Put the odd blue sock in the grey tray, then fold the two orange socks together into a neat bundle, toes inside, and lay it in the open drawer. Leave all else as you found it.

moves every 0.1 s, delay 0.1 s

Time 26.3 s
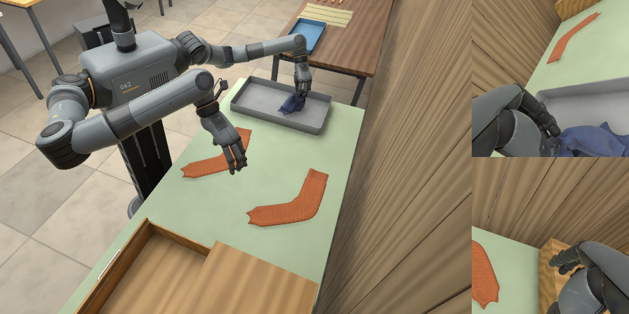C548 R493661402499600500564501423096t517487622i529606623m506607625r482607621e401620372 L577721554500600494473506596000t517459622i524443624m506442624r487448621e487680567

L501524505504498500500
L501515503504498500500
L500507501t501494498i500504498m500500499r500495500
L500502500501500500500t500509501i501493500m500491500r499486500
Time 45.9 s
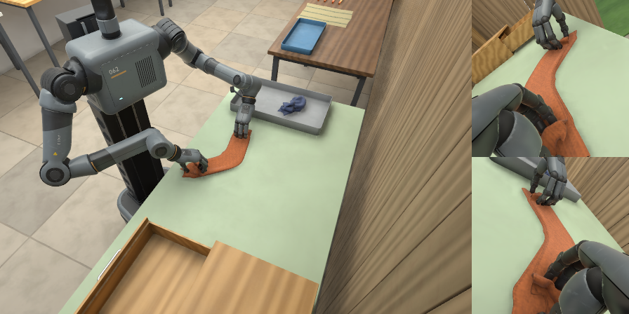C548 R455740454505600501594495534041t516518623i526576625m506576625r485576621e346699418 L506739508499600495527505596042t516482623i526424625m506424625r485424621e449691590

Rm500501500 Lt501501500
Rt501499501 L500504500
hold
Ri500499500r500499500 Lt501501501r500501500
Rt501501500m500499500r500495500 Lt501499501i500501500r500505500
R501506500t501506499i500496500m500498500r501494500 L500505499t501494500i500504500m500502500r501506500
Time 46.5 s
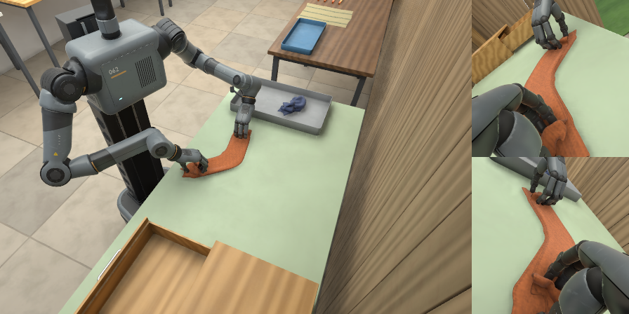C548 R455740454505600501594495534041t516518624i526575625m506576624r485575621e346699418 L506739508499600495527505596042t516482624i526424625m506424625r485425621e449691590

R502506501t500503500i500497500m500497500r500498500 L500506498t501498500i500503500m500503500r500503500
Rt500505500i499495500m500495500r500498500 L500506498t501495500i500505500m500505500r500502500
R502506501i499494500m500495500r500496500 L500506498i500505500m500505500r500504500
R503506500t501505500m500495500 L500506497t501495500i500505500m500505500
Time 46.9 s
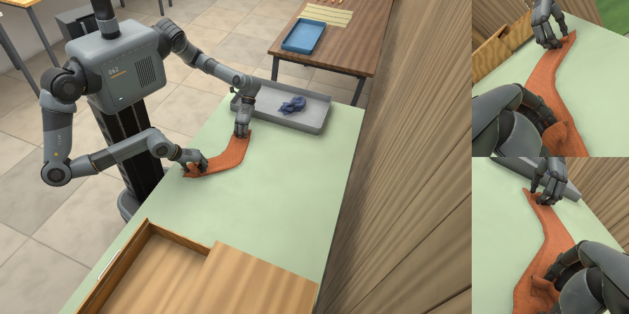C548 R455740454505600501594495534036t516519624i526572625m506572624r485571621e346699418 L505739508499600496527504596037t516481624i526428625m506428625r485429621e449692589

R503506500t501505500i499494500m500495500r500495500 Lt501495500i500505500m500505500r500506500
R503506500t501506500i499494500m500495500r500496500 L500506498t501494500i499505500m500505500
Rt501511500i499494500m500495500r500495500 L500506497t501489500i499505500m500505500r500506500
R502506500t501511500i499494500m500495500r500495500 Lt501488500i499506500m500505500
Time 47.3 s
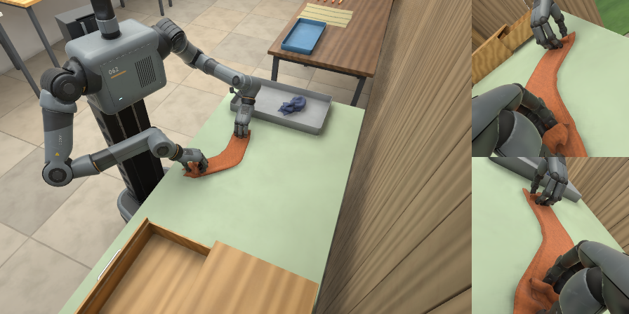C548 R456740455505600501594495534025t516524624i525565625m506566625r486564621e347700418 L505739507499600496528504596027t516477624i525434625m506434625r486436621e449692589

R503506500t501512500i499493499m500495500r500495500 L500506498t500487500i499506500m500505500r500505500
R503506500t501505500m500495500r500495500 L500506498t500494500i499506500m500505500r500504500
R502506500t500505500i499493499m500495500r500495500 L500506498t500494500i499507500m500505500r501506500
R502506500t500506500i499494500m500495500r500494500 L500506498t501494500i499507500m500505500r501506500
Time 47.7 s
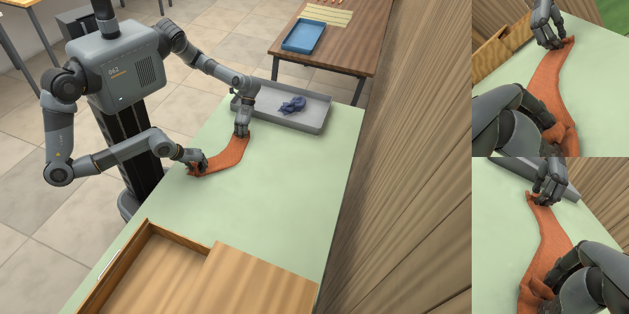C548 R457740455505600502594495534011t517532624i525560625m506561625r486559621e348700418 L505739506499600495528505596013t516468624i525439625m506438625r486441621e449692589

Ri499494500m500495500r501494500 Lt501493499i499508499m500506500r501506500
Rt501507499i499493499m500494499r501494500 L501506500t501492499i499509499m500506500r501506499
R501505499t501503499i499492499m500494500r501494500 L501505500i500504498m500506499r501506499
R500504499i500495499m500494500r500494499 L501504501t500498499m500507499e498503498
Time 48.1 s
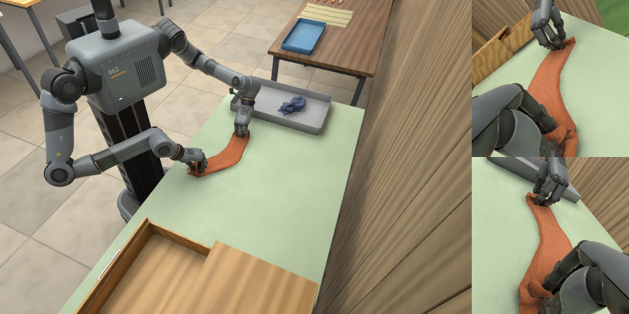C548 R458740455505600502594494534004t516535624i524555626m506556625r487551622e348700418 L505739505499600495528506596004t516465625i524445626m506444625r487450621e449692589

R501499500500498501500i500497499m500494500 L501504501t501491497i499508497m500503498r500503500
R502491500499495503500t501506499i500495499m500498499 Lt502485495i499512497m500504498
R506479502498493504500t501515496i499492497m500496497r500499500 Lt503478492i499515495m500506496
R511467504498492503500t502522493i499489495m500495496 Li499515495m500506497
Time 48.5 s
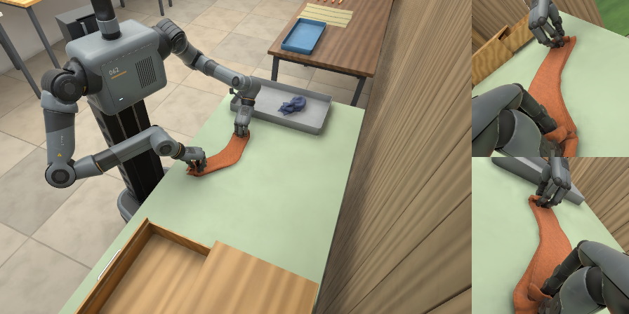C548 R459736455502600500592498540001t516535624i524552625m506553625r487547621e353698415 L505739505499600495528505596002t516464624i524447626m506445624r487452621e449693588

R517464507498492503500t503523492i499486495m500493497
R523467509498492503500m500493497
R530475511498493504500
R535484514498493504500 Lt503478492
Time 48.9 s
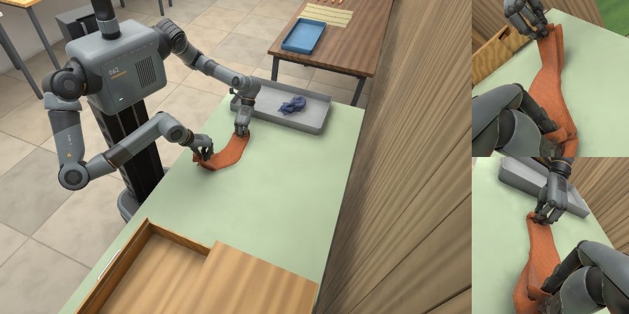C548 R468722459497600497586504550000t516536624i524552625m506554625r487547621e371695410 L505739505498600495527505596001t516464624i524448625m506446624r487452621e449693588

R536496518498492503500
R534506520498492502500
R531515522498492502500
R528522523498492503500
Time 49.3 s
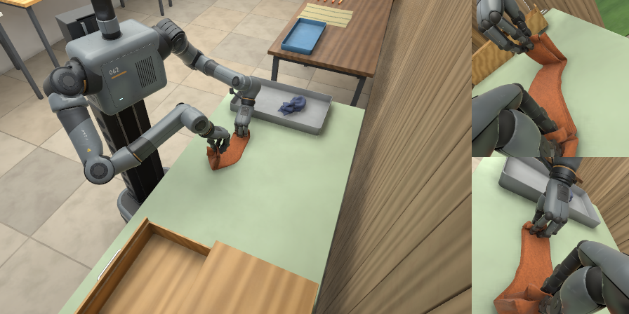C548 R483723467493600493579510560000t516536624i524552625m506554625r487547621e391691414 L505739505498600495527505596001t516464624i524448625m506446624r487452621e449693588

R524523521498493503500
R519520517498493502500
R513517513498492502500
R509513509498492502500
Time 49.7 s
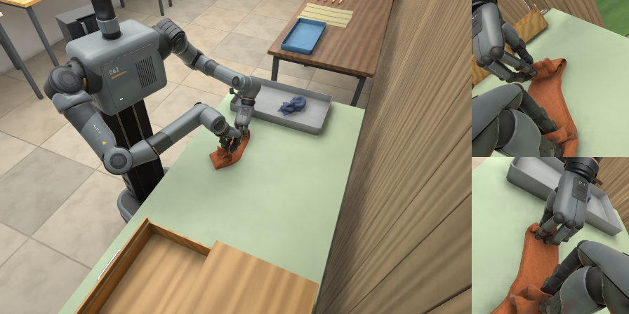C548 R491732475489599489571515569000t516536624i524552625m506554625r487547621e402688421 L505739505498600495527505596001t516464624i524448625m506446624r487452621e449693588

R505507505499494502500t502518493i499490496m500496497r500503500
R502502502t501504497i500502499m500505499r499507500
Rt501490499i501514500m500515500r498517501
Rt501486500i502517500m500511499r498518500
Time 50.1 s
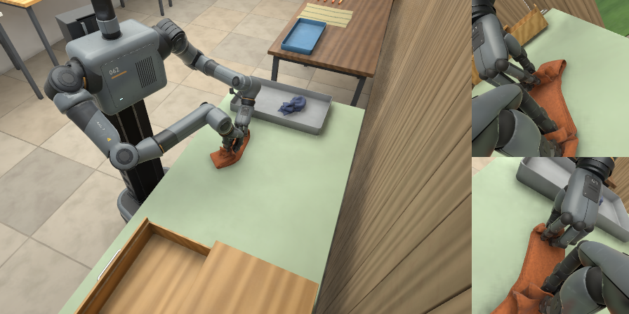C548 R492734476488598487567517573004t517536623i524555625m506559625r487555621e405687422 L505739505498600495527505596001t516464624i524448625m506446624r487452621e449693588

Rt500484501i502517500m500513500
Rt500492500i501509499m500507500r499509499
Rm500504500
Rr500503500
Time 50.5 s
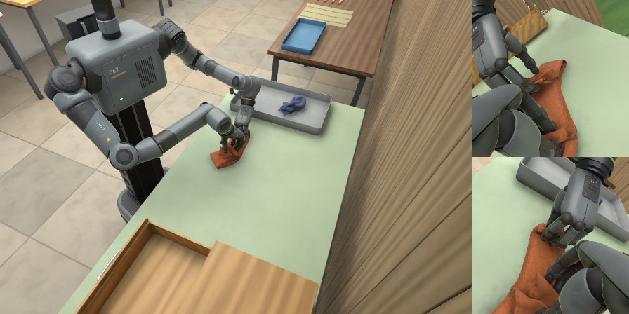C548 R492733476488599488567517572032t517522624i526571625m506571625r485569621e405687422 L505739505498600495527505596001t516464624i524448625m506446624r487452621e449693588

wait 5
R501501500
hold
hold
R501498499500501500500
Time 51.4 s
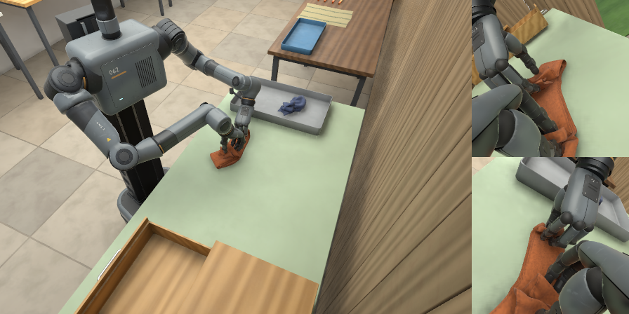C548 R492734476488598488567517572032t517522623i526572624m506571624r485571621e405687422 L505739505498600495527505596001t516464624i524448625m506446624r487452621e449693588

R497488495500508499500
R493478489500514498500 L501502501
R489477483500517497500 L500496500502503499500
R487480479500517498500 L499488498503505498500
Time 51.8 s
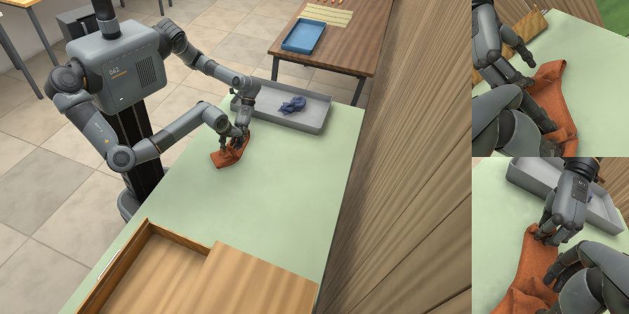C548 R490727473489599489577515562032t517522623i526572624m506571624r485571621e399689419 L505738505498600495528505596001t516464624i524448625m506446624r487452621e450693588

R485483476500517498500 L499476495504506498500
R484486475500517498500t500497500i500503500m500504500r500504500 L498467491504506498500
R483489474500518498500t500491500i501508500m500509500r499509500 L496464486503507498500
R483491474500517498500t500497500i500503500m500503500r500503500 L495467482503507498500
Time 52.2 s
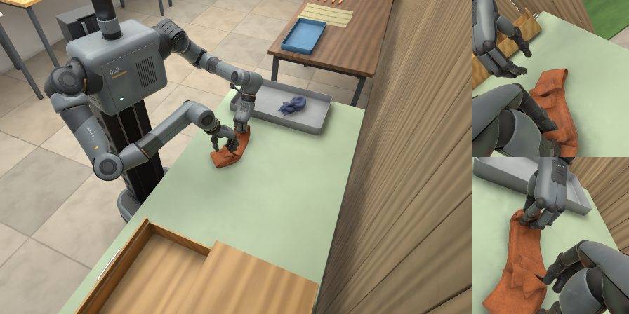C548 R484720462490599493591512539035t517521623i526573624m506573624r485573621e389692414 L504727503502600501537499593000t516463624i524448626m506446624r487452621e458690588

R483492473500517498500t500494500i501506500m500506500r499506500 L494471477504506498500
R483493473500517498500t500498500i500502500m500502500r500502500 L493475473504506498500
R483493473500517498500t500492500i501507500m500508500r499508500 L490482469503506499500
R483494473500517498500t500498500i500502500m500502500r500502500 L488488467503506499500
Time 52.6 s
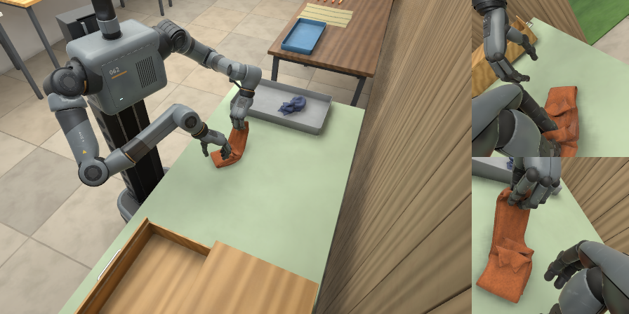C548 R476716451492600495599508514048t517515623i526579624m506579624r485579621e377695412 L501715492505600506545492589000t516463624i524448625m506446624r487452621e470689581

R483495473500517498500t500494500i501506500m500506500r499506500 L486496466503506498500
R483496473500517498500t500490500i501510500m500510500r499509500 L484504467503506498500e518505473
R483496473499517498500t500485500i501514500m500515500r499514500 L481510469503506498500
R483496474499517498500t500484500i502517500m500517500r499514500 L480515471503506498500
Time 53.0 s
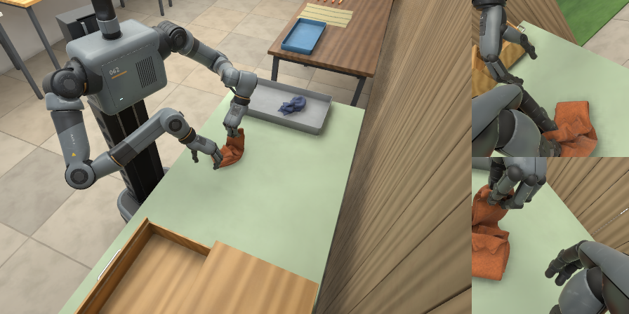C548 R469714440495600497599505491061t517508623i527586624m506586625r484586621e369696411 L496714479508599511552487584000t516463624i524448625m506446624r487452621e478689572

R485497477500517498500t500484498i501514499m500516500r499516500 L480519474503506498500
R488498481500517498500 L480521476503506498500
R491499486500517498500i500504499 L482519481503506498500
R494499492500516498500 L486516486503506498500
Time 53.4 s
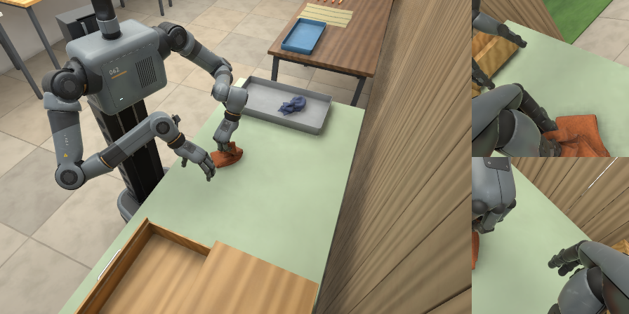C548 R462713429498600498592501462096t517488622i529605624m506607625r482606621e360698414 L486723467513598516560479577000t515463624i524448625m506446624r487452621e482692559

R497499496500510499500 L490512490503506498500
L493508494503506498500i499513495
L497504497t503487495i500506497m500499499r499494501
L499501498t502503499i501491501m500490501r499486501
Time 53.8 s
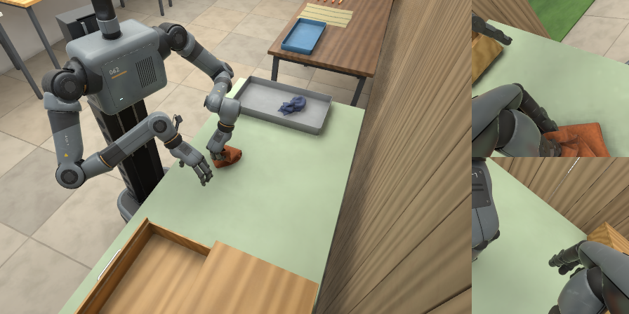C548 R461713427499600499587500450096t517487622i529606623m506607625r482607621e360699415 L482727463517597519565474571000t516463624i524448626m506446624r487453621e484693555

Lt501513500i502483500m500488500r498479501
Lt501516500i502483499m500486500r499485500
Lm500490500r499492499
Lt500506500r500495499
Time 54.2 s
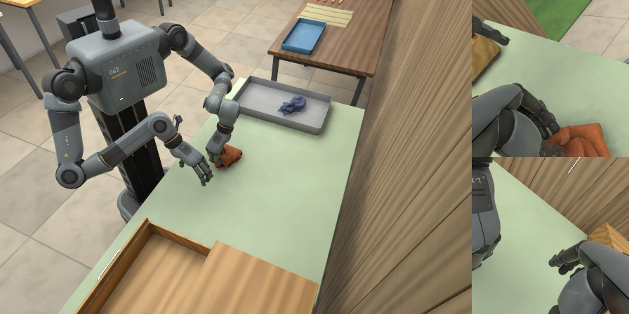C548 R461713427499600499587500451096t517487622i529606623m506607625r482607621e360699415 L482728463517597519566474571022t517472624i525434626m506434624r486434622e484693554

Lt500501500i500499500m500498500
hold
hold
hold
hold
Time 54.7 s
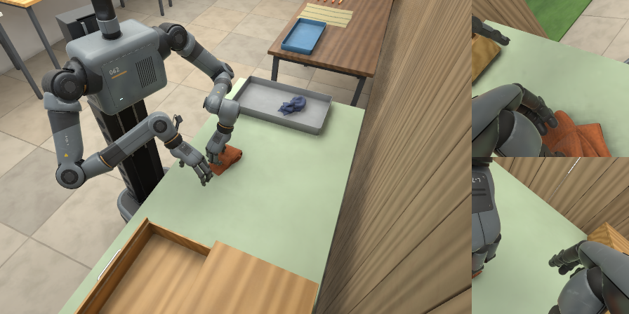C548 R461713427499600499587500451096t517487622i529606623m506607625r482607621e361699415 L482728463517597519566474571032t517477623i526429625m506429624r485429621e484693554

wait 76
L510483508498497501500
R500500502 L521467517497494502500
R504499508500502500500 L530468525497492502500e499491522
R509499516500503500500 L535476530497492502500e495492525
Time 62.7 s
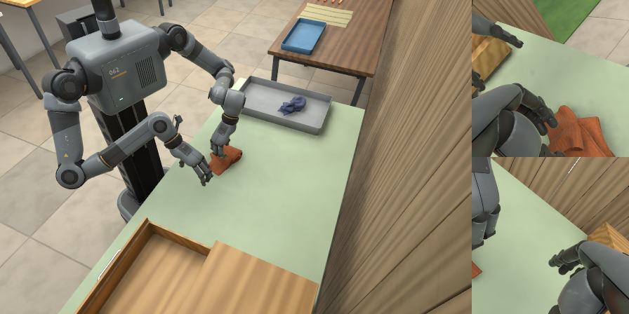C548 R462713429499600499586500450096t517487622i529606623m506607625r482607621e362699416 L490717469514598517560478577032t517477623i526429625m506429624r485429621e484690561

R515500526500504499500 L538483531496492502500e494492526
R520500535500505499500 L540487532496492502500t500503500i500497500m500497500r500497500
R522501538500505500500 L540490532497492502500t500504500i500496500r500496500
R522501538500504500500 L540492532497492502500t500503500i500498500r500497500
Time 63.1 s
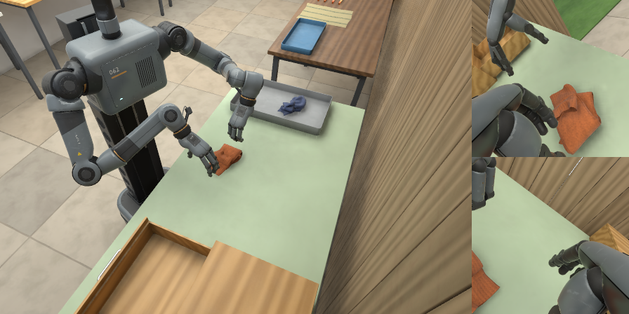C548 R469712441500600499583499445096t517487622i529606623m506607625r482607621e371701420 L505711481510599512553485584035t517478623i526428625m506427624r485428621e482687570

R521503538500504499500 L540493533497492502500t500507500i501494500m500494500r499494500
R521504538500504499500 L540494533497492502500t500503500i500498500m500498500r500498500
R522507538500504499500 L540495533497492502500t500507500i501493500m500493500r499493500
R521510536500504499500e526497521 L539496532497492502500t500502500i500498500m500498500r500498500e498498504
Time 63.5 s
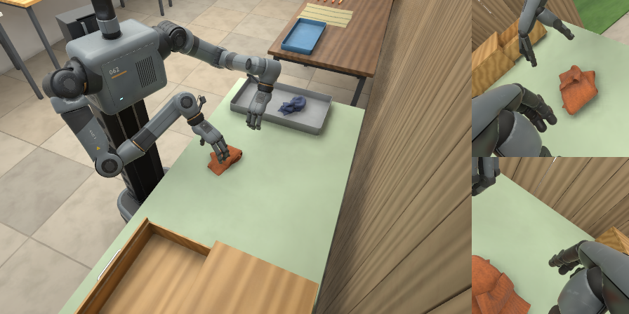C548 R480715460501600498579498439096t517487622i529606623m506607625r482607621e389702432 L525708497504600507541492591046t517484623i526422625m506422624r485422621e479684577

R517512530500504499500 L534498528497492502500t500507500i501493500m500493500r499493500
R513512523501504499500 L527499522497492501500t500502500i500498500m500499500r500499500
R508511516501504499500 L520498516497492501500t500507500i501494500m500494500r499494500
R505509510500504499500 L513498511497492501500t500508500i501493500m500492500r499493500
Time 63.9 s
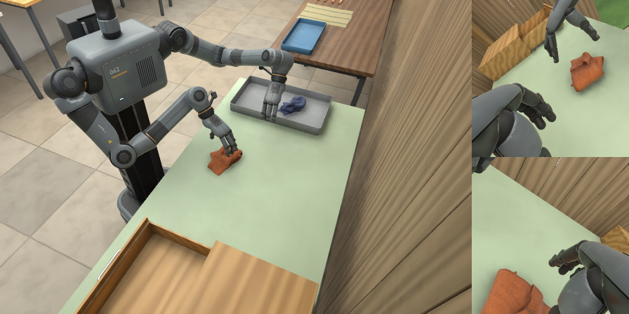C548 R486720470501600498575498434096t517487622i529606623m506607625r482607621e395701440 L537707507501600502530498596056t517490623i527417625m506417624r484417621e479684578

L506499505t500507500
Lm500496500
hold
Lr500499500
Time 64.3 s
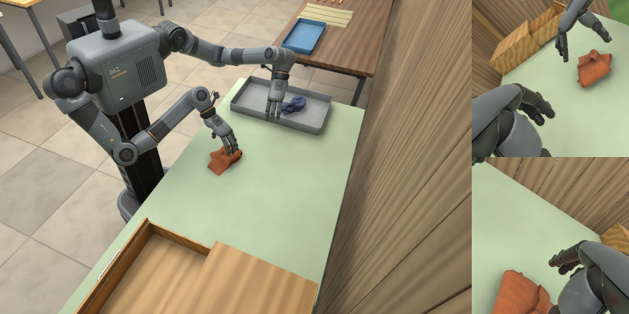C548 R487721471502600498574497432096t517487622i529606623m506607625r482607621e396701441 L539707508500600500526500597070t517496624i527411625m506410624r484411621e478684579

hold
hold
hold
hold
L500500500
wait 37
R501512500500498500500
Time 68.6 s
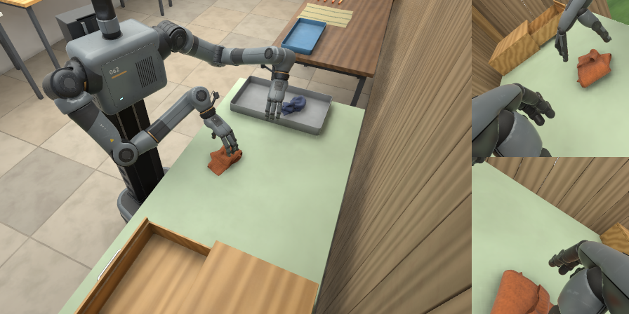C548 R487721471502600498574497432096t517487622i529606623m506607625r482607621e396701441 L539707508500600500526500597070t516497623i527411625m506410624r484410621e478684579

R503523500500497500500
R504530500500496500500
R504533500500495500500
R502530500501495500500e494501494
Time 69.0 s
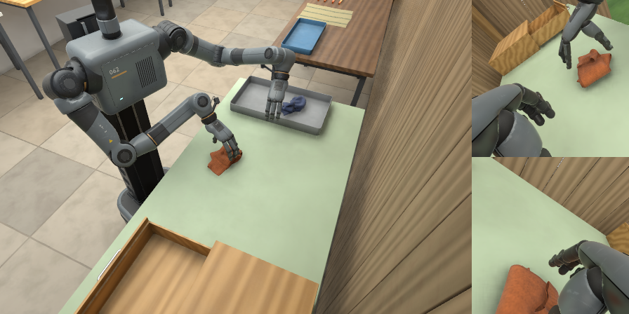C548 R488731471502600498577497436096t517487622i529606623m506607625r482607621e393703440 L539707508500600500526500597070t516497623i527411625m506410624r484410621e478684579

R501524500501496500500e495501494
R501518500e497501497
R500512500500499499500
R500505500
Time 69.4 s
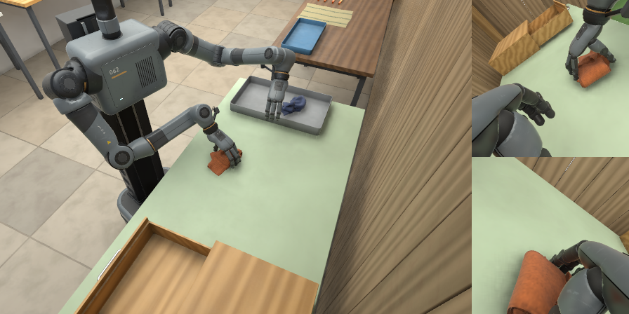C548 R489741471502600499580498440096t517487622i529606623m506607625r482607621e392703438 L539707508500600500526500597070t516497623i527411625m506410624r484410621e478684579

hold
hold
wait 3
Rt500503501i500499500m500499500
Rt500513502i499494501m500493500r501494500
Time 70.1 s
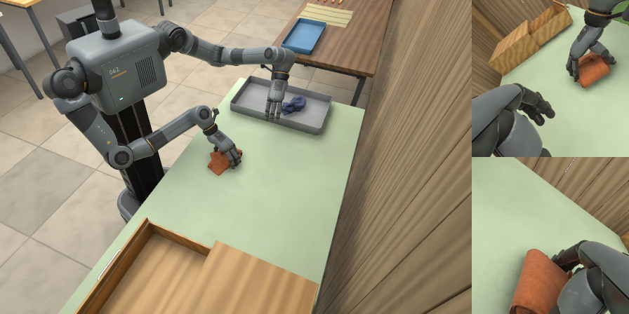C548 R489741471503600498580497440096t517487621i529606623m506607624r482607621e392703438 L539707508500600500526500597070t516497623i527411625m506410624r484410621e478684579

Rt500519502i499489501m500488500r501489500
Ri499486501m500487501r501489500
Rt501516501i499487500m500487500r501489500
Rt501515500i499488500m500488500r501489500
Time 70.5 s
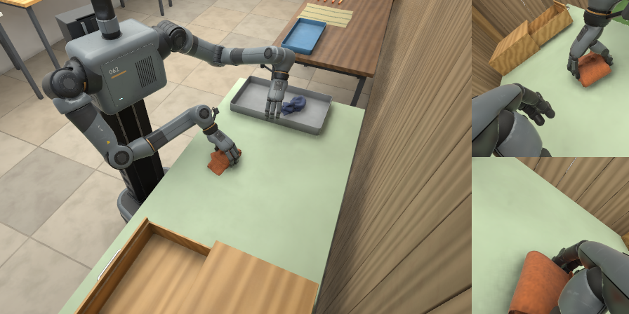C548 R489741472502600499580498440079t516499623i528593625m506595625r483596621e392703438 L539707509501600500526500597070t516497623i527411625m506410624r484410621e478684579

Rt501515500i499488500m500488500r501489500 L501501499500500501500
R500504498t500514500i499494500m500488500r501489500
Rt500509500i500495500m500495500r500495500
Ri500496500m500495500r500495500
